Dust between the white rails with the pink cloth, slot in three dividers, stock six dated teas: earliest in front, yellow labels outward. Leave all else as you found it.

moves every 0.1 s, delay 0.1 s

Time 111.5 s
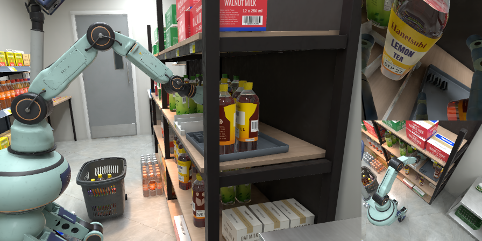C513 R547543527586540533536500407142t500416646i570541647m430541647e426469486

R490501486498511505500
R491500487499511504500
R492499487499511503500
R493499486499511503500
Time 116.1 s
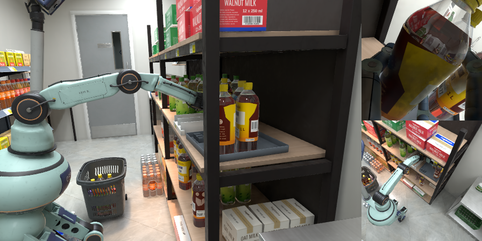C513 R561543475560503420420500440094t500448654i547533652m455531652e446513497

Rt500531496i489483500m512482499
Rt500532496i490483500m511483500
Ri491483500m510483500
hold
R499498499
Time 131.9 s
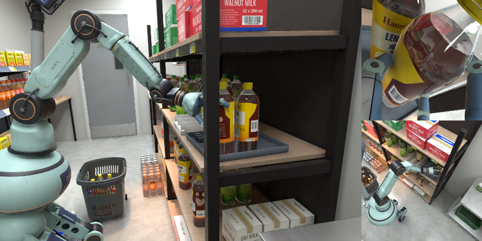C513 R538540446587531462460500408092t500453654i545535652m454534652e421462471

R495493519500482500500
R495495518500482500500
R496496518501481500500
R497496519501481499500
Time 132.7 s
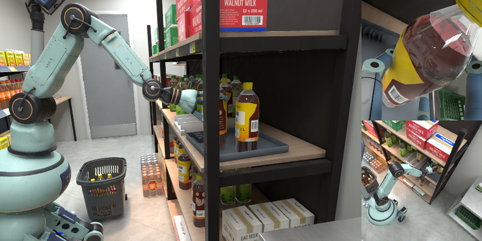C513 R536538464594531512513500401091t500453654i544535652m454534652e416457466

R512498520501478500500
R516497520500477500500
R516498523500475500500
R514498524501473499500
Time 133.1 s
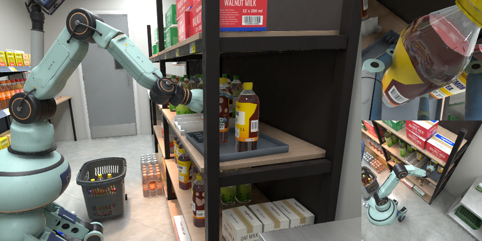C513 R542539474585532542545499411090t500453654i543535652m454534652e422463462

R505499524501472500500
R496501522501474500500
R493504515501482500500
R494506507501491500500
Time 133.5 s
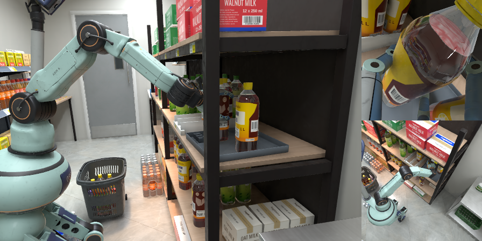C513 R542540484563532571575500434090t500453654i542534652m454534652e431473458

R497504503501496500500
R499501501
hold
hold
R500501500t500515499i496493501m506493501
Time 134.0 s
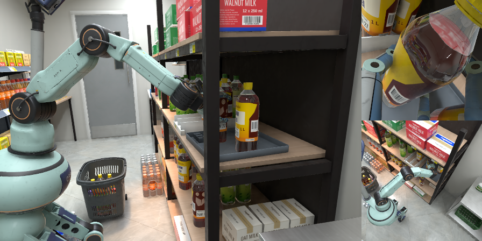C513 R541542486559531575579500438090t500453654i542534652m454534652e433476457

Rt500499500i500500501m499500500
Rt500498500i502501501m498501501
R500500499t500496499i503501501m496501501
R500500497t500496495i510502500m490502500
R499500494t500488491i519506497m482505497
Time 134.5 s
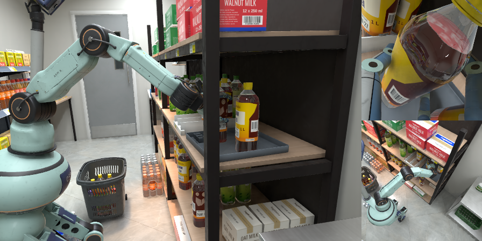C513 R541543486559531575579500438097t500448654i545537653m453537653e434476457

R494501489t500469488i522504495m482503496
R489501485500501500500t500463491i517502495m486503495
R486500479499506500500t500477498m492501496
R485500472498511501500t500495502i505500498m495501497
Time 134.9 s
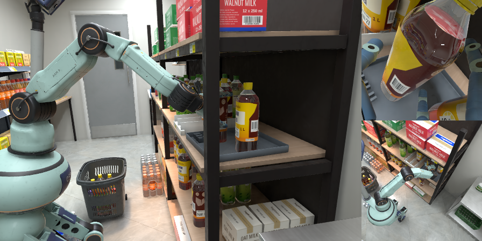C513 R539543481559531574578500438139t500421644i566541649m434540649e432475455

R484500463498517502500t500505504
R485500456499523501500
R494500455500526499500t500503501
R505502457502527497500
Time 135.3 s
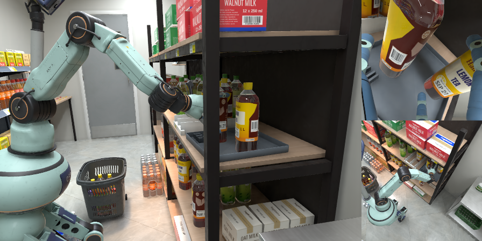C513 R533543465575533557560500420142t500416646i570540647m430541647e424466454

R514502466503525495500
R519502478502523493500
R520502491501519492500
R517502499501515493500
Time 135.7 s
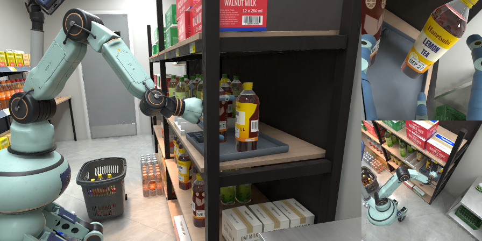C513 R538543450593525527528500404142t500418646i570541647m429541647e423465455

R512501502501510495500
R507501502500506497500
hold
hold
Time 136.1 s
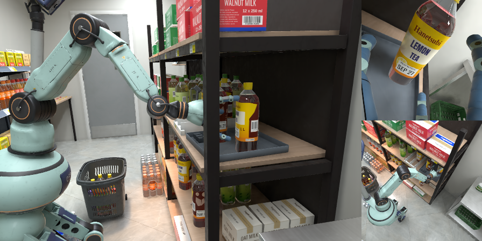C513 R543543449598518512512500401142t500418646i570541647m429541647e426468458

hold
hold
R504499500
R510499499
R518500499
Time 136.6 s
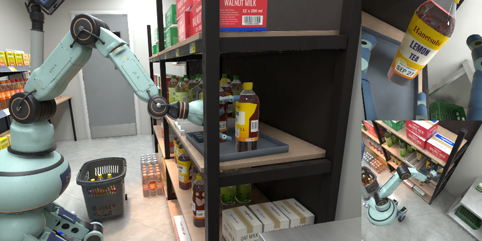C513 R544543449598518512512500401142t500418646i570541647m429541647e427468458

R524501499
R527501501
R526500502
R523499502
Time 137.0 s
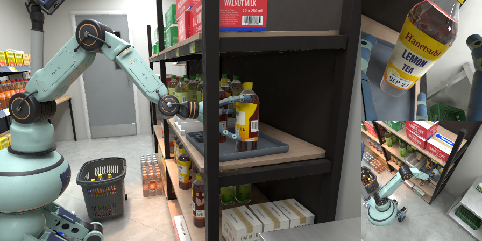C513 R553543449598518512512500401142t500418646i570541647m429541647e431473458

R519500502
R513500502
R507500501
hold
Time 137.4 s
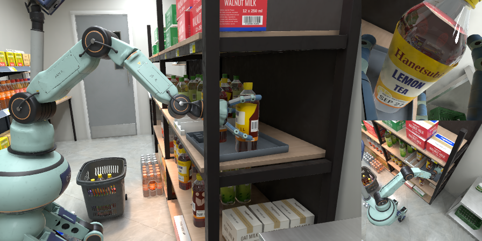C513 R562543450598518512512500401142t500418646i570541647m429541647e435478458

hold
hold
Rt500503500i497498500m505497501
Rt500519506i482490506m519489506
Rt500528507i481489505m519489505
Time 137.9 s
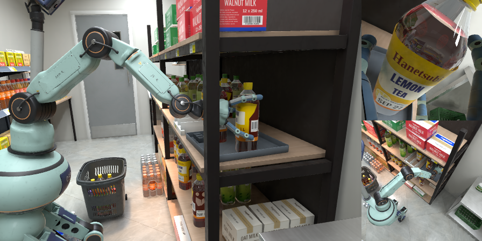C513 R563543450598518512512500401142t500420647i568539647m432539647e435478458

Rt500528506i481489504m519489504
Rt500528503i481489502m519489502
Rt500528500i481489500m519489500
Rt500528499i481488500m518487500
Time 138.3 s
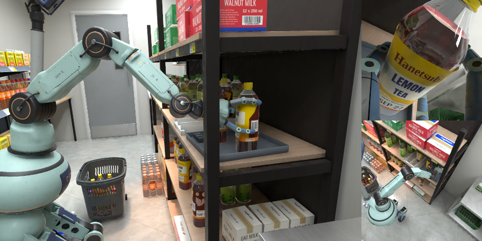C513 R563543450598518512512500401098t500444654i549530652m452531652e435478458

Rt500529498i483486499m516484499
Rt500531497i485482499m514479499
Rt500532497i486480499m513478499
Rt500532496i488477498
Ri489476498m512479499
hold
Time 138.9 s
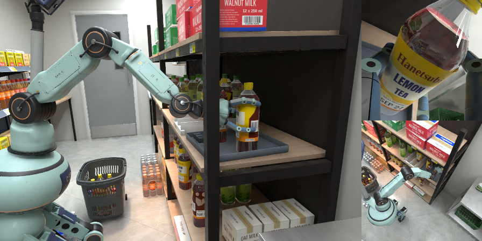C513 R563543450598518512512500401090t500447654i544528651m456530652e435478458

R500497500
R498493500
R485487501
R469481503501501499500
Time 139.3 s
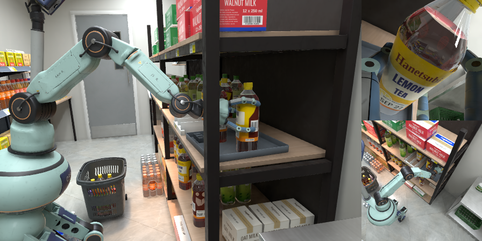C513 R562543450598518511512500401089t500446653i544526651m456529652e435477458

R452476506
R441476510500501499500
R438478516500502500500
R439480523501502500500
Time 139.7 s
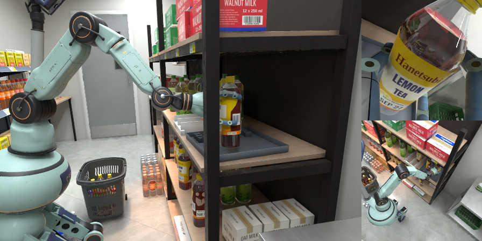C513 R544536452598517510510500401089t500446653i543526651m456529652e422463461

R443482532501502500500
R447485539500503500500
R453486547500504499500
R458488554500504499500
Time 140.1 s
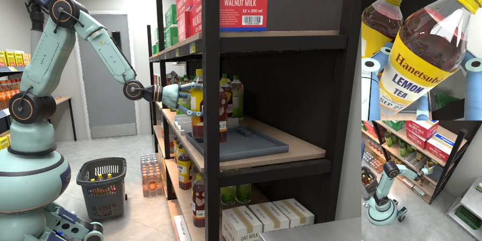C513 R518529465598518506506500400089t500446653i543526651m456528652e404450469

R465490558501503500500
R468491561501502500500
R472493559500502500500
R473495559
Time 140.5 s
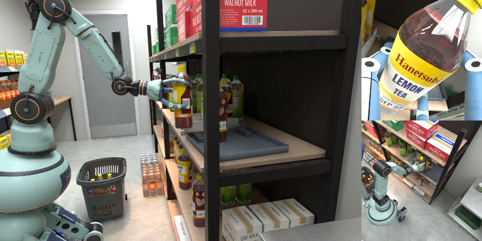C513 R503526489598518501501500400089t500446653i543526651m456528652e392445476

R475497556
R476499553501500499500
R477501553
R480503552
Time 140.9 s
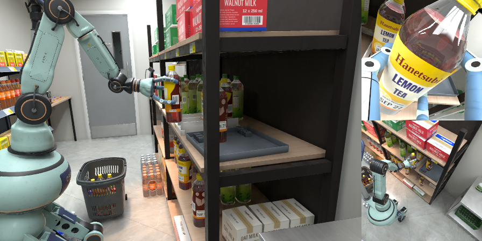C513 R491526514598517499499499400088t500446653i542526651m456528652e390445483

R484504549501500500500
R488505543501501500500
R493504530500501500500
R496502517
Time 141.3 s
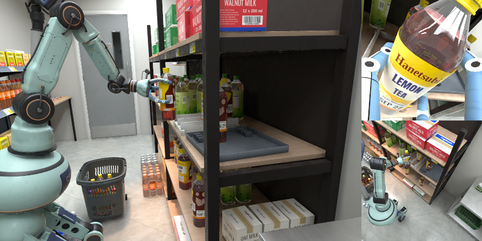C513 R484529535598518497497500400088t500446653i542526651m456528652e393448493

R498499507
R499497501501500500500
hold
hold
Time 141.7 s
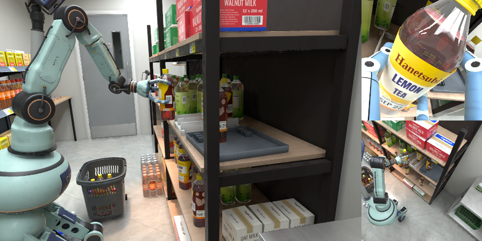C513 R484530539598518497497499400088t500446653i542526651m456528652e394450496

R499499504
R500501509501501499500
R504503516501504499500
R510504520501506500500
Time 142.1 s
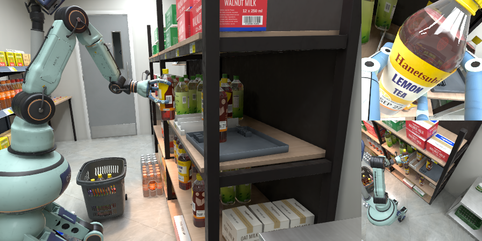C513 R484530541598517496496500400088t500446653i542526651m456528652e394451498

R519503518501506500500
R525501512500505500500
R528499507500504500500
R527498506
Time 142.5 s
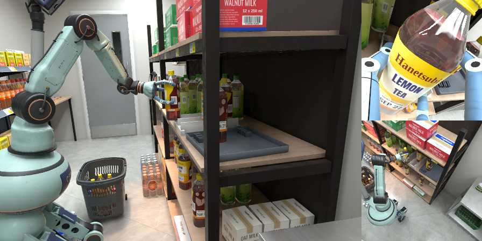C513 R492532548598517487487500401088t500446653i542526651m456528652e400457506

R526498506501502500500
R527498506501502500500
R528498506
R528498506500501499500
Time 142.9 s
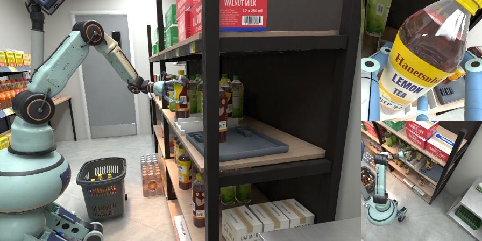C513 R504533551597518483483500401088t500446653i542526651m456528652e405462510

R529499506
R530499506
R530499506501499500500
R529500506501498500500
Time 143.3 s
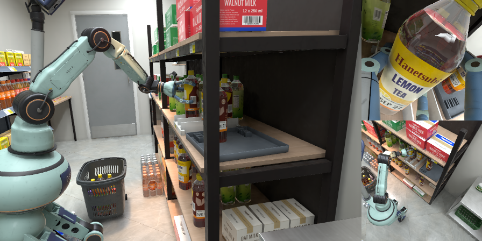C513 R517533553597518482481499402088t500446653i542526651m456528652e412469513

R529501506501497499500
R528502505501496499500
R527503505501494500500
R527503505501493500500
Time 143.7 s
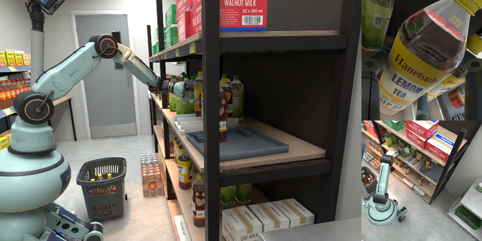C513 R530535556597518485485500401088t500446653i541526651m456528652e418476514

R526504505500491499500
R525506504500489499500
R522507503501487500500
R519507502501486500500
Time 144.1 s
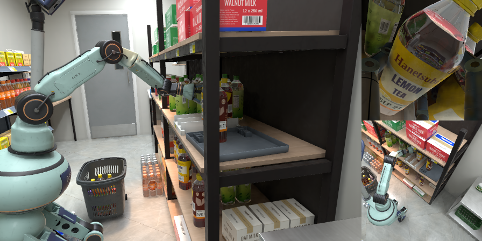C513 R542538559598517496497499400088t500446653i541526651m456528652e424482513

R511508500501490500500
R505508499501494500500
R501505500
R500501500
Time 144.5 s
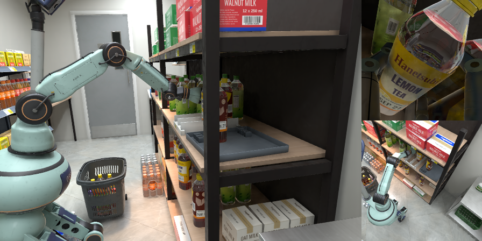C513 R548543560598517511511500401087t500446653i541526651m456528652e428485510

hold
hold
R499501500500500500500t500517500i494492500m507492500
Rt500501500i499500500m500500501
R499501499t500498500i502501501m498501501
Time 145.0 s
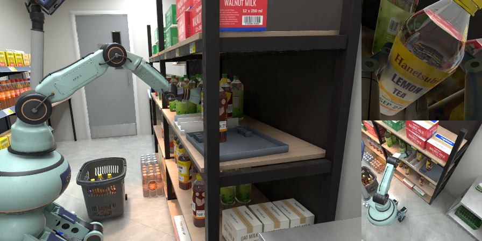C513 R548543560598517511511500401088t500445653i541527651m457529652e428485510

Rt500496500i503501501m496501501
R498501498t500486499i514506501m489504500
R495501497t500477495i524511497m479508496
R488500496t500477493i528513494m479509495
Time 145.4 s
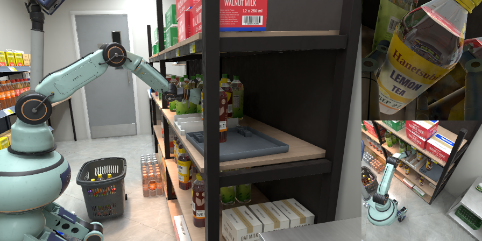C513 R548543559598517511512500401107t500434653i550530653m449532653e428485510

R483499497t500487495i526514491m485507495
R479497498500502502500i519511490m492504496
R476494500499504504500t500500499i502502497
R475491500499506506500t500501500i494497502m496503498
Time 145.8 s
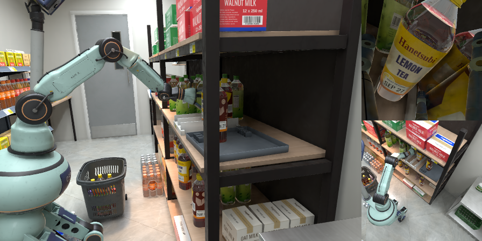C513 R540543558598519510510500400142t500417647i579545644m432538648e425480509

R474490500500508507500i492496503
R469489499500510509500m497503498
R464490496500512510500m500500499
R462493486500515513500
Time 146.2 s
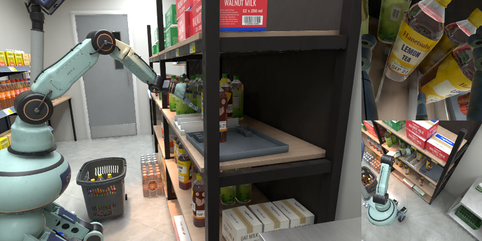C513 R527538558595530498497501400142t500418647i571541647m429541647e417472510

R462498475501518515500
R467503462502520514500
R474507451503522512500
R482509443503522509500
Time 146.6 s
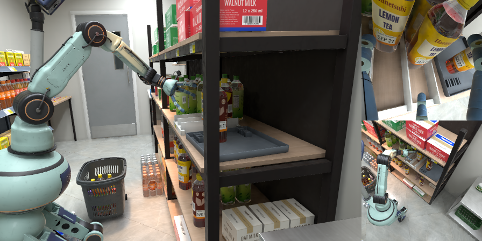C513 R511539544584548475472501404142t500418647i571541647m429541646e409463507

R490508441502522506500
R500506440500523502500
R510505443498524499500
R525504451496525496500
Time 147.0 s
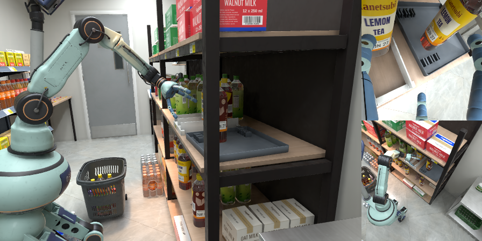C513 R508542518569554452443501418142t500418647i571541647m429541646e409460501

R538503462494525494500
R541503476493521494500
R536502487493515495500
R524501493495510496500
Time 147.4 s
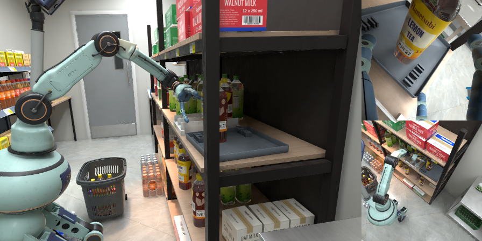C513 R522543503552545428419500441142t500418647i571541647m429541646e423474505

R513500496497505497500
R506500498498502499500
hold
hold
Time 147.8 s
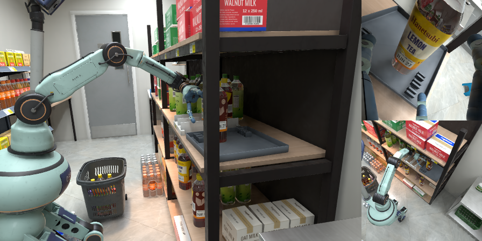C513 R527543502548541422415499448142t500418647i571541647m429541646e429485507

hold
R502500497
R505500492
R508500484
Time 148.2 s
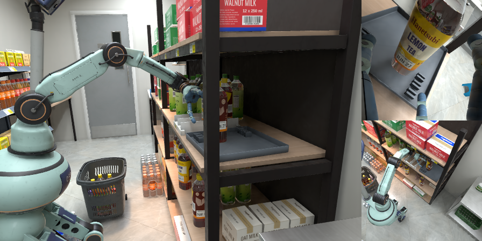C513 R528543501548541422415500447142t500418647i571541647m429541646e430485507

R511500478
R514500474
R515500476
R513500479
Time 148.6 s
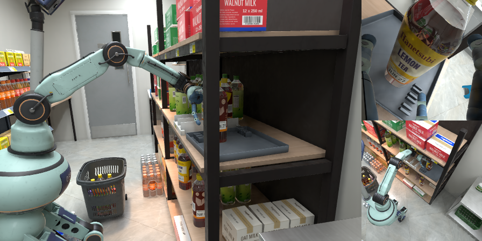C513 R533543491548541422415500448142t500418647i571541647m429541646e432485503

R511500483
R507500488
R504500493
hold
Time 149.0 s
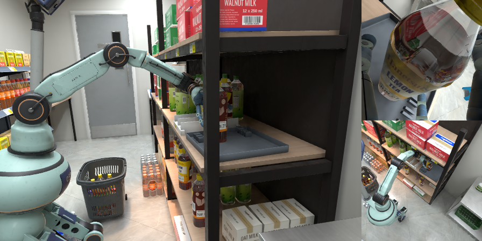C513 R537543484548541422415499448142t500418647i571541647m429541646e434486500

hold
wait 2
Rt500501498i499500498m504498500
Rt500506501i492496502m513493503
Rt500528507i481489505m519489505
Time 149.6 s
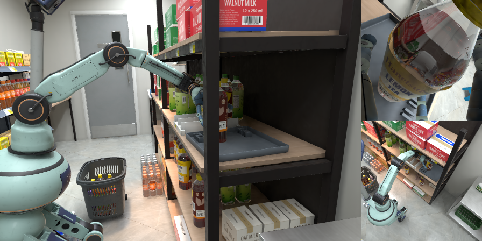C513 R537543484548541422415500447142t500419647i570540647m431540646e434486499

Rt500528507i481489505m519489504
Rt500528505i481489504m519489503
Rt500528501i481489502m518489501
Rt500528499i481489500m518488500
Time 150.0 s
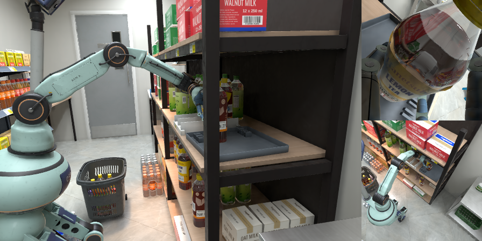C513 R537543484548541422415500447098t500445653i550529652m451530651e434486499

Rt500528499i481488500m517486500
Rt500530497i483486499m516485499
Rt500532496i487485500m513485499
Rt500532496i489485500m512485499
R500501499500500500500t500532495i491485500m511485499
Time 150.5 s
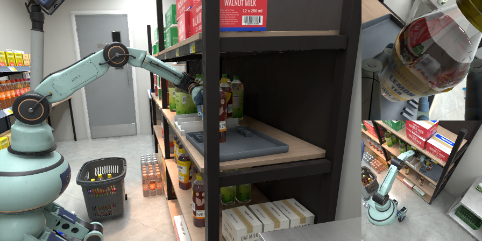C513 R537543484548541422415500447090t500450654i544531651m455531651e434486499

R500500499
R499499499
R499496499
R499491500
R499486501500498500500
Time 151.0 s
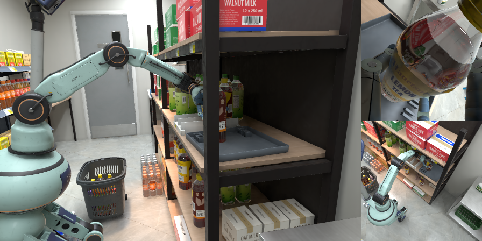C513 R537543484548541422415500447089t500452654i544532651m455532651e434485499

R497482503500495499500
R494480505500493499500
R491481506500492500500
R489482506500492500500
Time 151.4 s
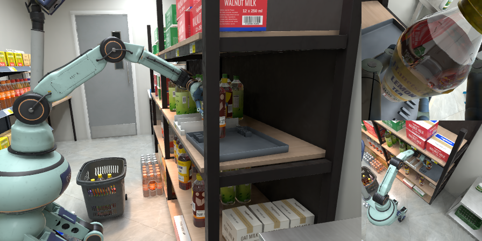C513 R537537485553541425418500442089t500452654i543533651m454532651e430479498

R484484505501491500500
R477484506501489500500
R466486508501487500500
R456488511501486500500
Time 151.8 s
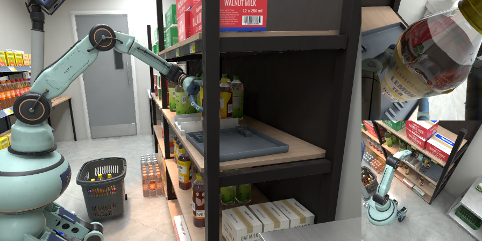C513 R530531488563541434428500431089t500452654i543533651m454532651e421467495

R447491514500485500500
R443494518500485500500
R444497522501484500500
R450499524501485501500
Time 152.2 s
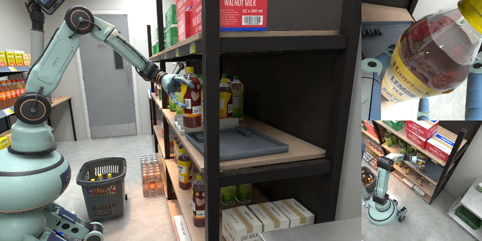C513 R509528495577540450446500416089t500452654i543533651m455533651e402451489

R459500526500486501500
R468500527500486500500
R476501532501486500500
R481501537501485501500
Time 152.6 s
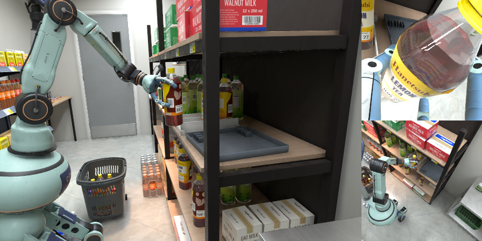C513 R491529507586540470467500406089t500452654i543533651m455533651e389445484

R485501546500483501500
R488500552500480500500
R493500550501479500500
R496500544501481500500
